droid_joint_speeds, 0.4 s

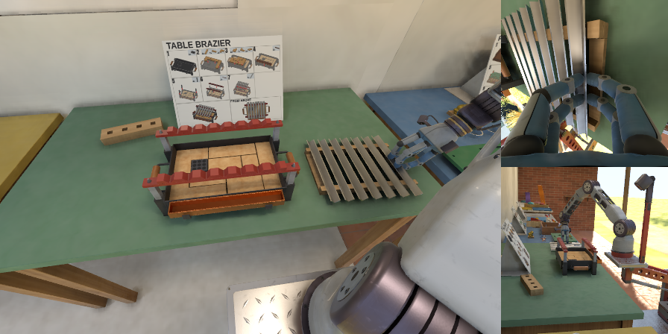R joints 53 45 93 23 72 26, 674 -344 28, 3 59 -81, -4 -81 -59, 1, tips 18 -8 145, 18 9 145, -18 10 145, -18 -8 145. Torso joints 355. Base. Camera 308 179 503, 65 -9 -76, -14 -99 0

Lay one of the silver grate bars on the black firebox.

[0.00, 0.00, 0.00, 0.00, 0.00, 0.00, 0.97, 0.000, 0.003, 0.005, 0.000, 0.010, 0.004, 0.000, 0.011, 0.004, 0.000, 0.005, 0.006, 0.000, 0.000, 0.000, 0.000]
